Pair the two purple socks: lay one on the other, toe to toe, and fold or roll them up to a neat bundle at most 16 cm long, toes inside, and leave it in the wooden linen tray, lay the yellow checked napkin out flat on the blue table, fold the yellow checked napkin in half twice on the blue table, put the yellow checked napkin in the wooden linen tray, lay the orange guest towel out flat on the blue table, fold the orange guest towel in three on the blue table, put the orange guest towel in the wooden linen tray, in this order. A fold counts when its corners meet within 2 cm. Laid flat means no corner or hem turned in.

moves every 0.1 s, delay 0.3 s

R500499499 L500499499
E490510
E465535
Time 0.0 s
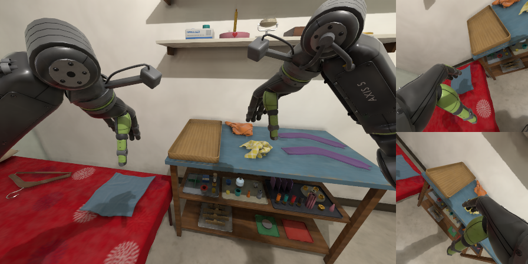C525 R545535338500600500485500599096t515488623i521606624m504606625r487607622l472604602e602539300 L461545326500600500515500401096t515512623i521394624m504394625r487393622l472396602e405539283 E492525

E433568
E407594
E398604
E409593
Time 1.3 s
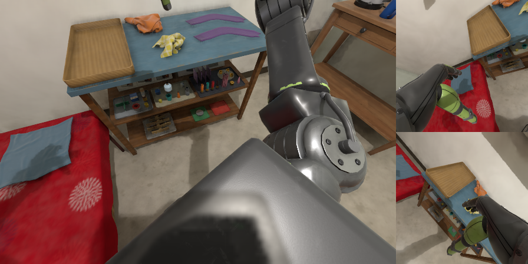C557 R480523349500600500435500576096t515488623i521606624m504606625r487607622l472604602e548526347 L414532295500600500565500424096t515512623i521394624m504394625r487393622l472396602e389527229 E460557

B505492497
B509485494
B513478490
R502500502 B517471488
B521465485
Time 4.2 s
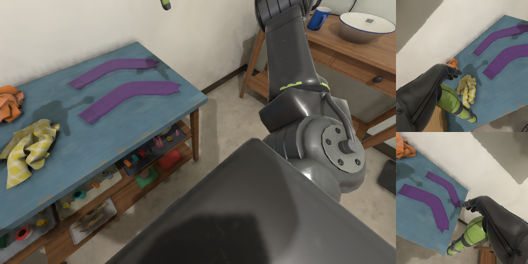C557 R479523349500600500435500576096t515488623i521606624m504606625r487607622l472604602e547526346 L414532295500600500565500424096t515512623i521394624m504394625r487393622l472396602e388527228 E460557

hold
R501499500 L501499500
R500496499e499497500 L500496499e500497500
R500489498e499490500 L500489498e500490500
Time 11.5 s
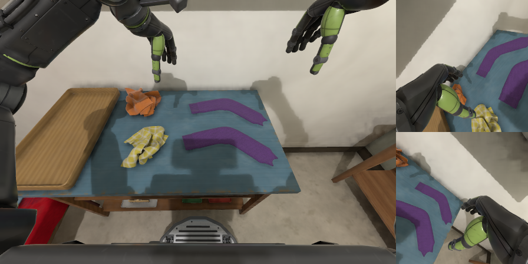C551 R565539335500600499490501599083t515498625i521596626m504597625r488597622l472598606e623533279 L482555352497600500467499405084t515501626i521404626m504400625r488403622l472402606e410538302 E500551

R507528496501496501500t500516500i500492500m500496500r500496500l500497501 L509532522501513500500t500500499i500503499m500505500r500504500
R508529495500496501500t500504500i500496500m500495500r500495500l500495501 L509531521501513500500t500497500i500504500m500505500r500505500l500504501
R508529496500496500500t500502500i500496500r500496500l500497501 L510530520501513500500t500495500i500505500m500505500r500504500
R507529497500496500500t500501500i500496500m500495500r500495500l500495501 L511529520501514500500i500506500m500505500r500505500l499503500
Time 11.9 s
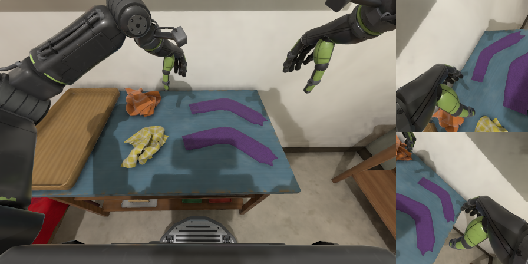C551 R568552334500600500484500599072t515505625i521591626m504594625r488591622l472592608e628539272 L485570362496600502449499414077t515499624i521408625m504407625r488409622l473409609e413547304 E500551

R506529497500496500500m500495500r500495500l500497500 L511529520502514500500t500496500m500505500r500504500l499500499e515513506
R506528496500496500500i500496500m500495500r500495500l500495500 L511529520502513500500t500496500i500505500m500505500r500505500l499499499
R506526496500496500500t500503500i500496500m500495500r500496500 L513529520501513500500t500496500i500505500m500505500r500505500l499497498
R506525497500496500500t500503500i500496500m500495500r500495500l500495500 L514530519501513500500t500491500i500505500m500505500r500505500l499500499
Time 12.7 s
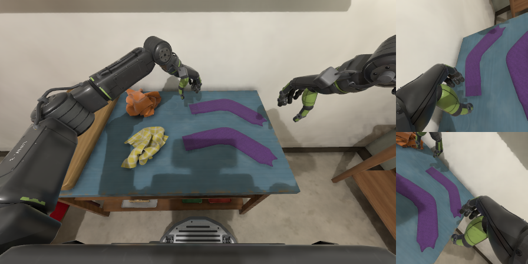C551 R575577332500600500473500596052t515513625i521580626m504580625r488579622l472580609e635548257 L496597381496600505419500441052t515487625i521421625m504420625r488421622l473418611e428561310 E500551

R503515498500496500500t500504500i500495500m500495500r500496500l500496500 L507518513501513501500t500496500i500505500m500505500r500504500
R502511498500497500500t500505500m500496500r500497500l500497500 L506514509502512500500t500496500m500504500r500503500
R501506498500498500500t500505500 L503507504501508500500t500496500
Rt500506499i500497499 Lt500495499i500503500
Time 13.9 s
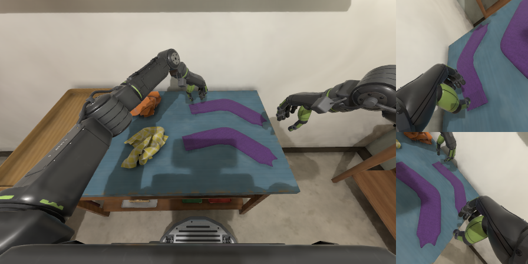C551 R577588331500600500465500594033t515523624i521571625m504571625r488572622l472574609e636550252 L502609389497600508406500466033t515477624i521428625m504429625r488428622l472425609e447563312 E500551

L498498498
hold
hold
hold
hold
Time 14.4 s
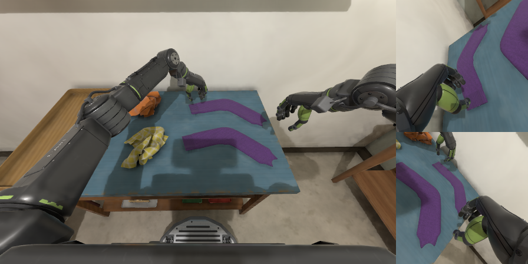C551 R577587331500600500465500594034t515523624i521571625m504572625r488572622l472574609e636550252 L501609389497600508406500465034t515477624i521428625m504428625r488428622l472426609e447563312 E500551

R497499498500500501500
R494500497499501503500
R492501496497501505500
R489501495495502508500
R486501495494503511500
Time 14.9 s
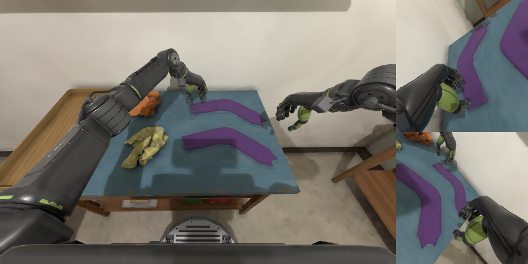C551 R576587330498600499466500594034t515523624i521571625m504572625r488572622l472574609e636550252 L502609389497600508406500466034t515477624i521428625m504428625r488428622l472426609e447563312 E500551

R483500494493503513500
R480499493491504515500
R478498492489505517500
R477496492488506520500
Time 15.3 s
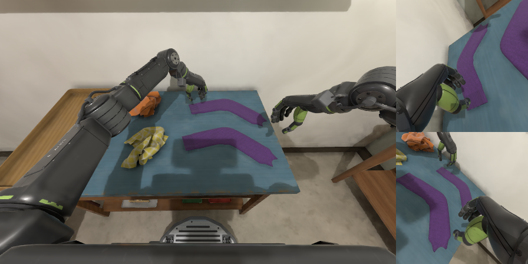C551 R570588328482598490469504595034t515523624i521571625m504572625r488572622l472574609e636551253 L502609389497600508406500466034t515477624i521428625m504428625r488428622l472426609e447563312 E500551

R476493493486507521500
R474490494484508523500
R474487496483509525500e500501504
R476484497481511526500
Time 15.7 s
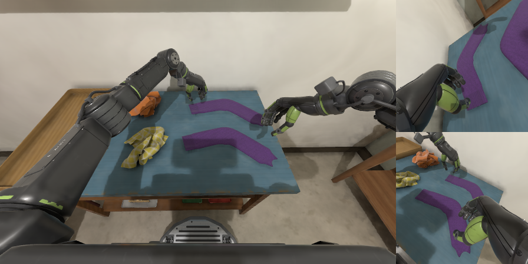C551 R559587325455586476475514596034t515523624i521571625m504572625r488572622l472574609e636552254 L502609389497600508406500466034t515477624i521428625m504428625r488428622l472426609e447563312 E500551

R478480500479513527500
R480477504477514529500
R483475509475514530500
R487474514473515530500e498502507
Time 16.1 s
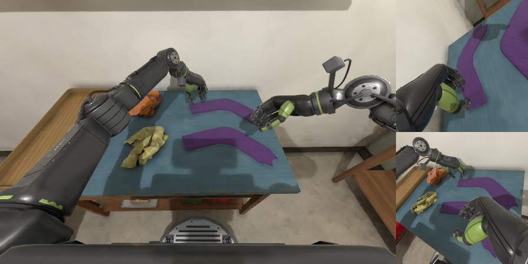C551 R546577323419547466482536592034t515523624i521571625m504572625r488572622l472574609e635552256 L502608389497600508406500466034t515477624i521428625m504428625r488428622l472426609e447562312 E500551

R493474519471516530500
R499475524469518531500
R505479529467518531500e498504505
R510483533466518532500
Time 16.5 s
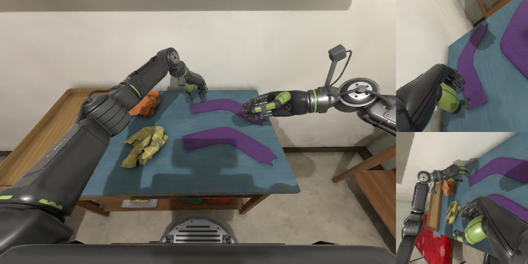C551 R542564331402493479479563575034t515523624i521571625m504572625r488572622l472574609e635553258 L502608389497600508406500466034t515477624i521428625m504428625r488428622l472426609e447562312 E500551

R516488537465519532500
R522495539464519532500e498504505
R527503540463519532500
R530510541462519533500
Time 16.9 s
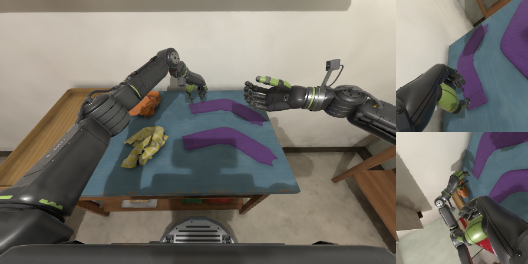C551 R548556348417448522461581544034t515523624i521571625m504572625r488572622l472574609e634556260 L502608389497600508406500465034t515477624i521428625m504428625r488428622l472426609e447562312 E500551

R532518540461520533500e497505507
R534524537461520533500
R534529534461520534500
R532534530460521536500
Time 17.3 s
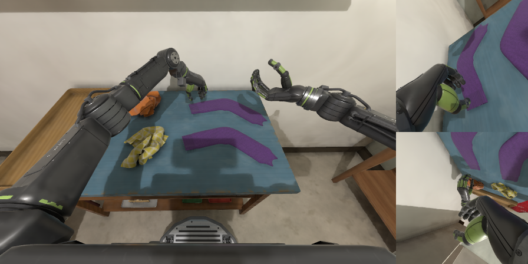C551 R561561366453443568434574517034t515523624i521571625m504572625r488572622l472574609e633558262 L502608389497600508406500466034t515477624i521428625m504428625r488428622l472426609e447562312 E500551

R528538524460521537500
R522539518460521537500
R516539512460520537500e493504513
R508538506461520538500e492506514
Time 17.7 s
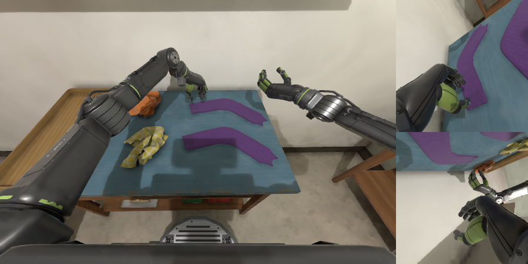C551 R577577381501483599407536507034t515523624i521571625m504572625r488572622l472574609e631561265 L502608389497600508406500466034t515477624i521428625m504428625r488428622l472426609e446562312 E500551

R499537500459520539500
R491532495460519537500e491508516
R485523490462517534500
R482517487464514529500
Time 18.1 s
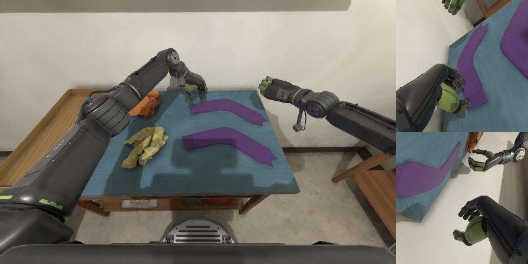C551 R582599384520557580406487532034t515523624i521571625m504572625r488572622l472574609e628563271 L502608389497600508406500466034t515477624i521428625m504428625r488428622l472426609e446563312 E500551

R483508488469510522500e489504515
R485505488474507515500
R489501490478505510500e489504514
R493498492482502505500
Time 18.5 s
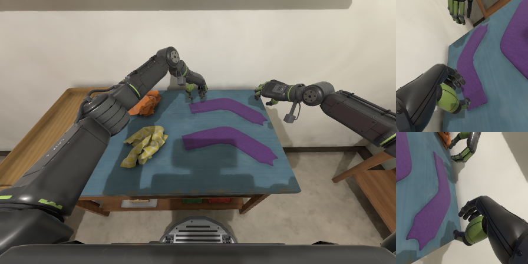C551 R574608378502592538423477559034t515523624i521571625m504572625r488572622l472574609e624565277 L502608389497600508406500466034t515477624i521428625m504428625r488428622l472426609e446562312 E500551

R496496492486500502500
R499495494489499500500e492501511
R501495495491499498500
R502496495492498497500
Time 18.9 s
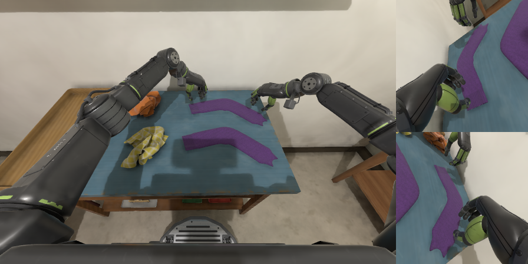C551 R572608374496599516426486566034t515523624i521571625m504572625r488572622l472574609e620565282 L502608389497600508406500466034t515477624i521428625m504428625r488428622l472426609e447562312 E500551

R502495496494498498500e493500507
R501496497495499498500
R502497497497499498500
R501497497498499499500
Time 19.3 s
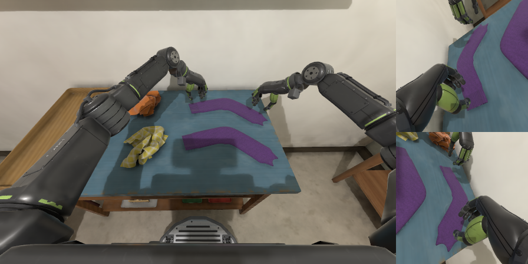C551 R573606371498600503424497565034t515523624i521571625m504572625r488572622l472574609e618565285 L502608389497600508406500465034t515477624i521428625m504428625r488428622l472426609e446563312 E500551

hold
hold
R499500500 L499500499
R500505501 L499504500
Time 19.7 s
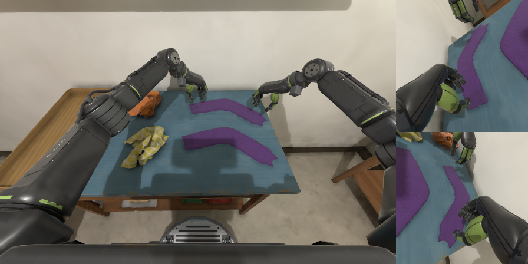C551 R574606371499600500423500564034t515523624i521571625m504572625r488572622l472574609e617564286 L502608389497600508406500466034t515477624i521428625m504428625r488428622l472426609e447563312 E500551

R500512502 L499510501
R501518504 L499516502501500500500
R501521505500500499500 L500519503
R501522505 L500519503
R501522504 L500518503
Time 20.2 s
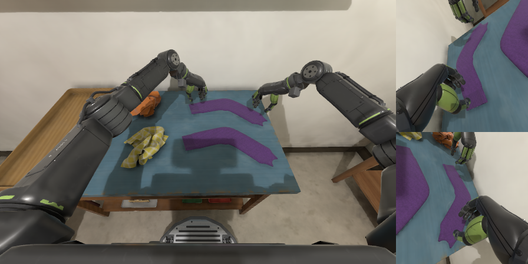C551 R574610372499600500423500564034t515523624i521571625m504572625r488572622l472574609e616567287 L502612390497600508406500466034t515477624i521428625m504428625r488428622l472426609e449564312 E500551

R502519503 L499515502501500500500
R501514502 L499512500
R500509500 L499508499
R499506499 L499505498
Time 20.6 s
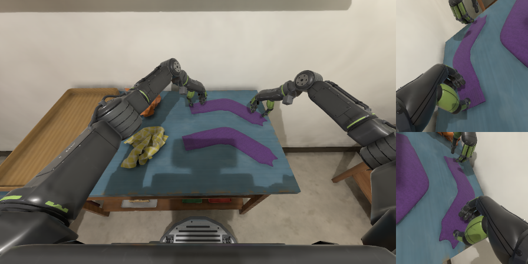C552 R575621374500600500423500564034t515523624i521571625m504572625r488572622l472574609e613571288 L502621392497600509406500466034t515477624i521428625m504428625r488428622l472426609e457565311 E500551

R499504499 L499503498
R499503499 L498503497
R499502499 L498502497
R499501499 L498502497
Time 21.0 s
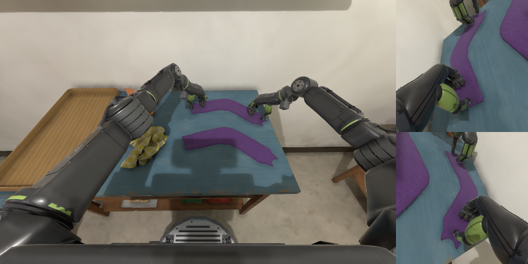C551 R575624375500600500423500564034t515523624i521571625m504572625r488572622l472574609e612572288 L502624392497600509406500466034t515477624i521428625m504428625r488428622l472426609e462564311 E500551

R499500499
hold
hold
hold
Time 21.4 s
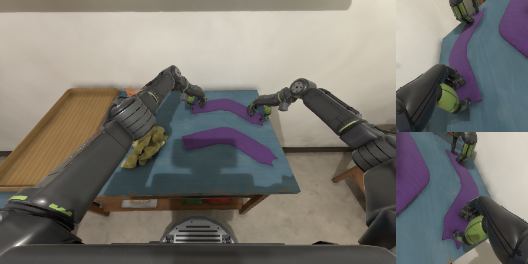C551 R575626375500600500423500564034t515523624i521571625m504572625r488572622l472574609e612573288 L502626392497600509406500466034t515477624i521428625m504428625r488428622l472426609e463564310 E500551

hold
Le498502500
L499498497
hold
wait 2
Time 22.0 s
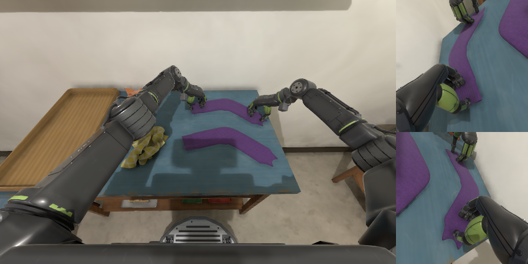C551 R575626375500600500423500564034t515523624i521571625m504572625r488572622l472574609e612573288 L502626392497600509406500466034t515477624i521428625m504428625r488428622l472426609e462564311 E500551

R499500499 L499500497
L499500496e492504500
R499500499 L499500496
R499501499 L498501497
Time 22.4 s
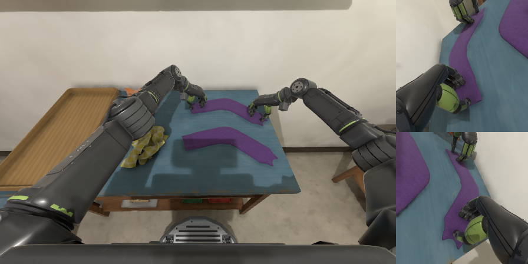C551 R575626375500600500423500564034t515523624i521571625m504572625r488572622l472574609e612573288 L502626392497600509406500466034t515477624i521428625m504428625r488428622l472426609e462564311 E500551

hold
Lr500503500l500504500
Lt501496500i500502500m500501500r500505500l500505500
Lt501493499i500503500m500502500
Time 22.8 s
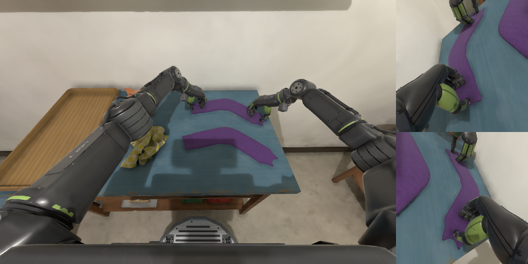C551 R575626375500600500423500564034t515523624i521571625m504571625r488572622l472574609e612573288 L502626392497600509406500466034t515477624i521428625m504428625r488428622l472426609e461565311 E500551

Rr500496500l500496500 Lt501490498i500505499m500503499
R499500500t500509499i500497500m500498500r500495500l500495500 L499500498500500501500t502484496i500509498m500505499r500502500l500502500
R498500500t501518496i500492498m500496499 L500500498t502481494i500511497m500506498r500502500l500502500
R497500500t503528491i500486497m500493498r500497500 L501499497t502481493i500512497m500507498r500503500l500503500
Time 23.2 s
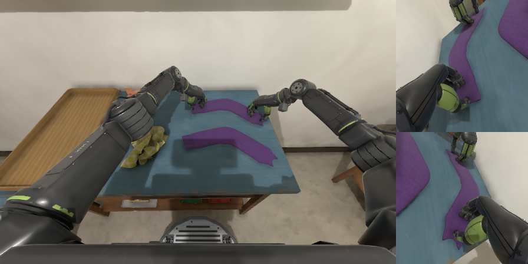C551 R575626375500600500423500564033t515523624i521571625m504571625r488570622l472572609e612573289 L502626392497600509406500466023t516469623i521432625m504431625r488433622l472431610e461565311 E500551

R497500500t503528489i500484496m500491498r500497500l500497500 L501499497t501485494i500510497m500507498r500503500l500504500
R498499500i500488496m500492498r500496500l500496500 L501499497i500508498r500503500
R498498500t501512495i499490497m500493499r500495500l500495500 L501499497t501489496i499510498m500505500r500503500l500504500
R497499501i499488496m500495499r500496500l500495500 L502499497t501488495i499511497m500504500r500503500
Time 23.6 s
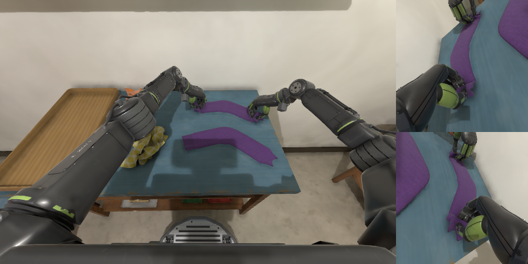C551 R574627375500600500423500564000t517548617i521560623m504563623r488565622l472568609e611573289 L502627392496599509406500466000t517454618i521439623m504439622r488437622l472435610e463564310 E500551

Rt502511495i499487496m500495499r500496500 L502499497t502486494i499513496m500505499r500504500l500503500
R498499501t502512494i499486495m500495499r500497500l501497500 L501499497t502485493i500514495m500506498r500504500l500503500
R498499501t502513494i499485495m500495499r500497500l501497500 L500500497t502485493l500503500
R497499501t502514494m500495499r500497500 L501500497t502484492i500515495r500502500
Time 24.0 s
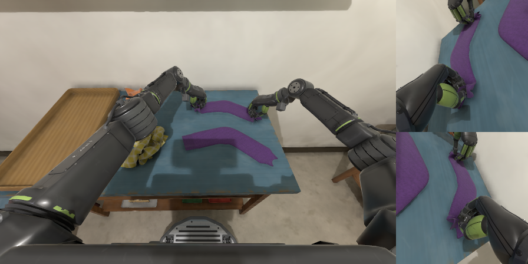C551 R574626376500600500423500564000t516549618i521560624m504559623r488560622l472562609e610573290 L504626392496599509406500466000t516453619i520440624m504442623r488441622l472438610e464564310 E500551

Ri500484495l500498500 L501500497t502483492i499516495m500505499r500502500l500502500e497503500
R497500500t503515493i500484494m501495498r500497500l500498500
R497500500i500483493m501495498l500497500 Lt502482491i499517494m501506498r500502500l501502500
Rt503515492i499482493m500495498r500498500 Lt502481490r500502500l501502500
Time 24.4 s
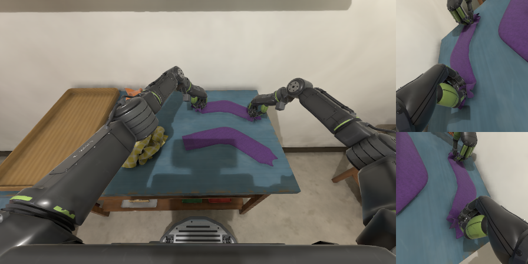C551 R573626377500600500423500564000t515550618i521560625m504556623r488557622l473559609e610573290 L504626392496599510406500466000t517453620i521440625m504444623r488444622l472441610e464564310 E500551

Rm500495499r500498500l500498500 Li499518493m501506498l500502500
Rt503513493l500498500 Lt502480490
Rr500498500 Lr500501500
Rt504514493i499487495m500496499 Lm500507497l500501500
Rt504514492l500499500 Li500519493r500501500
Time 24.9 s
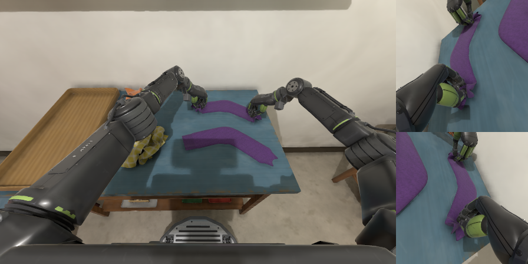C551 R573626377500600500423500564000t515553618i521554624m504553623r488553622l473555609e609573291 L505626392496599509406500466000t516453620i520440625m504444624r488446622l472444610e464564311 E500551

Rt504515492i499486494m500495498r500499500 Lt503480489r500501500
Rr500499500l500498500 Lt503479489l500501500
R499499500i500486494 L499500498i500519492m500507497r500501500
R499494499t504516491m501495498r500499500 L498496498e487504500
R499490498 L498491496i499520492
R499485497i498487494r500499500 L497487494m501506498r500501500l501501500
R498481497 L498482493t502479489
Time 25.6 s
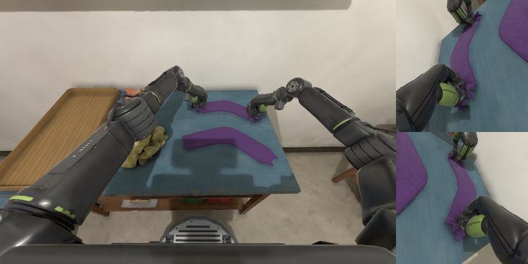C551 R573626377500600500423500564000t515553618i521553624m504552623r488552622l472553609e609573291 L505625392496599510406500466000t517453620i521440626m504446624r488447622l472445610e462564311 E500551

R498481497t500489506i498501502m500499502r500496500l500496500 L498481493
R499481496t500490506 L498481494t503478488
R499481496t500490505i499499501m500498501r500501500l500501500e503490500 L498482494i501521492r500501500
R498482495t501501500i499494498m500498499 L498482492
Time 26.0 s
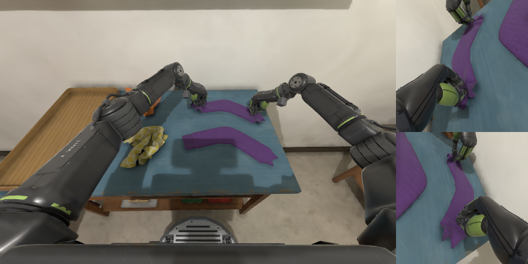C551 R573620376500600500423500564000t515554618i522551623m504552623r488551622l472553609e611570290 L504620390496599509406499466000t516453621i519440626m504447624r488448622l473446610e451564311 E500551

R497482490t503514493i499487495m500495497 L497482488499500499500l500501500
R497484484500499500500t505525485i498482491m501492495 L496483483498499499500m501506497
R497483477t505524486m501492496 L496482475497499499500t502477488
R496482470i498485492 L495482467497500499500
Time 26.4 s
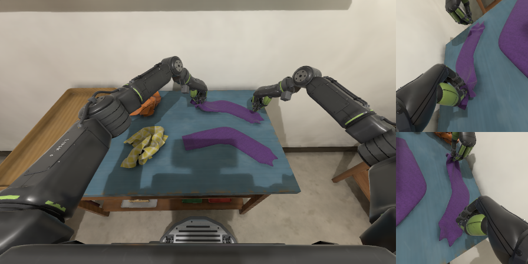C552 R572613374500600500423500564000t514550622i521552625m504551625r488550622l472552609e614567288 L504613387496599509406500466000t517453621i520441626m504447624r488449622l473447610e443563312 E500551

R494482465t504522487i497486493 L493483462497500499500
R493483462500499500500 L493483460497499498500i499522491m500507497r500501500e466495492
R494484463 L494484461497499498500l500501500
R495485465499499501500 L495485463497499499500
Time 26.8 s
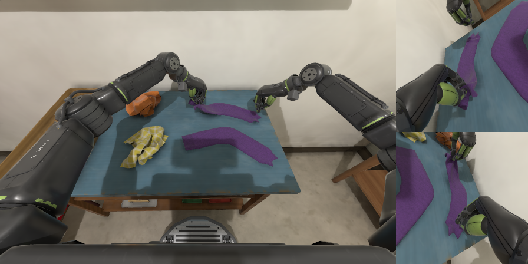C551 R571606364500600500423500564000t514552621i521549624m505551625r488551622l472553610e622565280 L502606376497600506406500465000t517453621i520440626m505447624r488449622l473447610e429562309 E500551

R495488470 L495489469496500499500
R496491477499499500500 L496491477497500499500t502477487
R498495487 L497495487
L499497495
